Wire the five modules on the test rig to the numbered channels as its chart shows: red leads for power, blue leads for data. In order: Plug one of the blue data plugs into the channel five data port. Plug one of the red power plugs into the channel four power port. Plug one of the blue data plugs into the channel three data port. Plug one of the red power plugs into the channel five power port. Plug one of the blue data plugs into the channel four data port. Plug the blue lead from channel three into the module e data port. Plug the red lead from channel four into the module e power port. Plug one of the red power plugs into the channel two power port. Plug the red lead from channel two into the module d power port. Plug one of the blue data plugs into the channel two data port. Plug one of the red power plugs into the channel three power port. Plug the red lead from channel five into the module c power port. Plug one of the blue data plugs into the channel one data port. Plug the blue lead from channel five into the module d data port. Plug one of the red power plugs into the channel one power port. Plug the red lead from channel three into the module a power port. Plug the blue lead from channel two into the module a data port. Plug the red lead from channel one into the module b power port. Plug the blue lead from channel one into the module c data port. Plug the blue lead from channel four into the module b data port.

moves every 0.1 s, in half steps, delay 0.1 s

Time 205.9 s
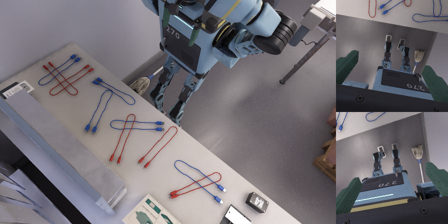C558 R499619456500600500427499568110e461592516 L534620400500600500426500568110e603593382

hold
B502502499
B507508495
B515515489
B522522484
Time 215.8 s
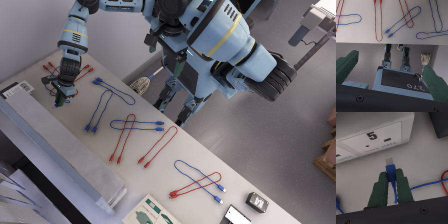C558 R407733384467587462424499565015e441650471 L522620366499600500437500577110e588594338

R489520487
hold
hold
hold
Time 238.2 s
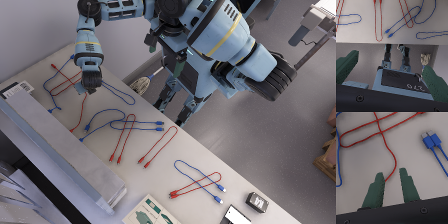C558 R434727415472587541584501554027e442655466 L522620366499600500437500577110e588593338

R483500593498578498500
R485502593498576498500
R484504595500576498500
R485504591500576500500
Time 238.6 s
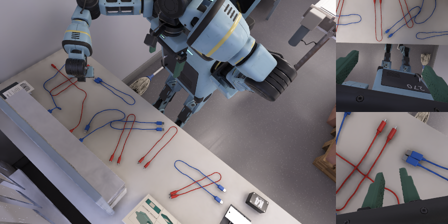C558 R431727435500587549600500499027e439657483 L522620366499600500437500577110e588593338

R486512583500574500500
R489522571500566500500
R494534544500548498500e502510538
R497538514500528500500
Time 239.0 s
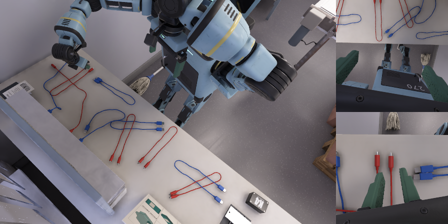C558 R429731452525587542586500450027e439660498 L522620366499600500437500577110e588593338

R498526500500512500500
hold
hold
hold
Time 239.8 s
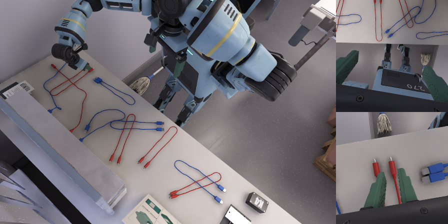C558 R430738454529587540582500442022e439663499 L522620366499600500437500577110e588593338

R507538509
R502528502
R500516500
hold
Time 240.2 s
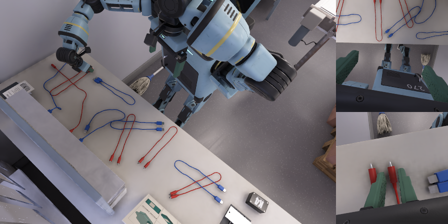C558 R431745456529587540581500442022e439666499 L522620366499600500437500577110e588593338

hold
R500500500500500500478
hold
hold
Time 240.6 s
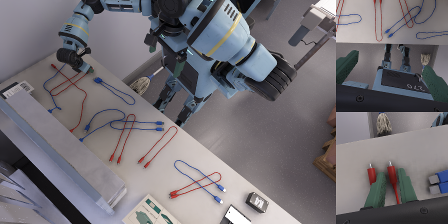C558 R431746456529587540581500442013e439666499 L522620366499600500437500577110e588593338

hold
hold
hold
R500480500500496500500
R500458496500488500500
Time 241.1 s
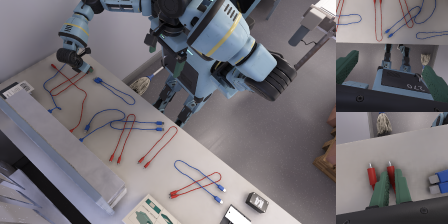C558 R431746456529587540581500442011e439666499 L522620366499600500437500577110e588593338

R496446480500468500500
R492448461502446500500
R489462445502432500500
R488480437502426500500
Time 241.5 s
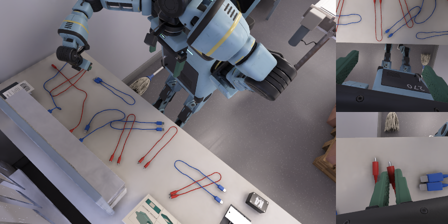C558 R430735451516587547595500468011e438660493 L522620366499600500437500577110e588593338

R487490432500424500500
R487492432500424500500e502484440
R487494432500424502500e505482446
R487494430500424502500
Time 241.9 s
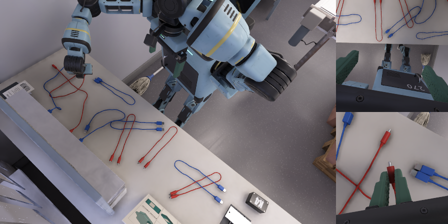C558 R427733436488587549597500524011e439658479 L522620366500600500437500577110e588593338

R487492430500424500500
R487494432500422500500
R487494432500424500500
R487494432500424500500
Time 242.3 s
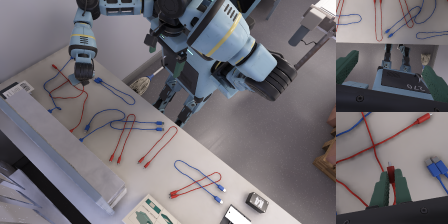C558 R424731421463587534568500573011e440655473 L522620366500600500437500577110e588593338

R487494432500424500500
R487492432500422500500
R487492432500424500500
R485492432500424500500e500484504
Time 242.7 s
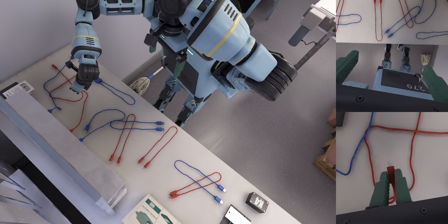C558 R422730407451587509517499598011e440653472 L522620366499600500437500577110e588593338

R485494430500422500500e497486506
R487494430498424500500e497494508
R487496432500424500500e499500506
R481498430500424502500e502502498
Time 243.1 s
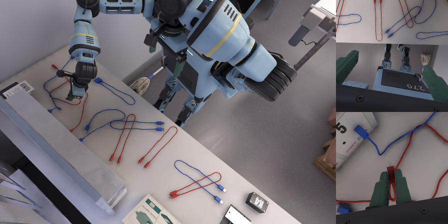C558 R419729392454587481462500592011e440651472 L522620366500600500437500577110e588593338

R477518433500434500500
R472534437500448500500
R473536451498466500500
R479532470498482500500
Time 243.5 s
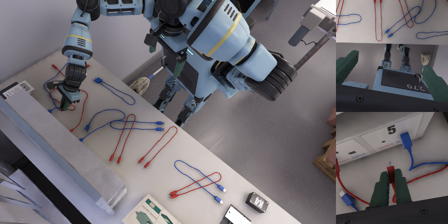C558 R413733377466587463425499566011e442656467 L522620366500600500437500577110e588593338

R489520489
hold
R500500500
hold
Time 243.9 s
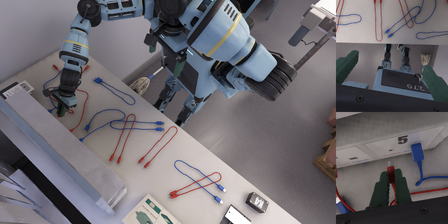C558 R411736375468586461422500563011e442658465 L522620366499600500437500577110e588593338

hold
hold
hold
hold
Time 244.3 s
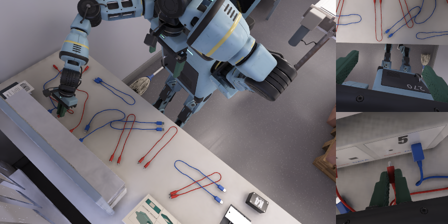C558 R411736375468586461422500563011e442658465 L522620366499600500437500577110e588593338

R498500500
R494500497
R492498495
R490498495
R490498495500498498500
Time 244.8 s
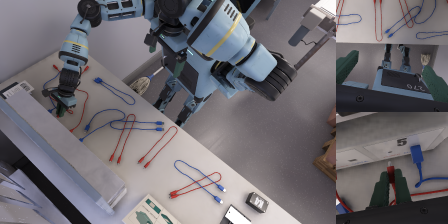C558 R410736374468586461422500563011e443659464 L522620366499600500437500577110e588593338

R490498495
R490498495
R491500493
R493500491
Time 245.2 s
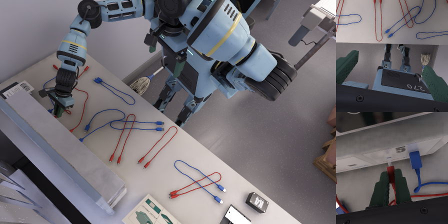C558 R408736373469587461422501562011e443659463 L522620366499600500437500577110e588593338

R493500491
R493500491
R493500489
R491500487
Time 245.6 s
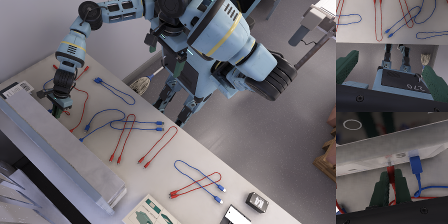C558 R407736372470587461422501562011e444660461 L522620366499600500437500577110e588593338

R489500485
R487500485
R486500482
R484500478
